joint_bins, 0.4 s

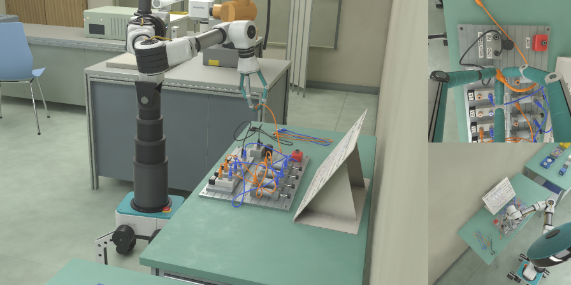R joints 89 71 -78 133 88 -87 98, 497 -270 215, 18 10 -98, 79 -61 9, 10, tips 0 -12 199, 10 5 199, -10 5 199. Torso joints 342. Base. Camera 683 -2142 787, -17 92 -36, 98 19 3

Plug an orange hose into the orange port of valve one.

118 154 125 141 107 134 60 0 128 128 128 128 128 128 128 128 128 128 128 128 128
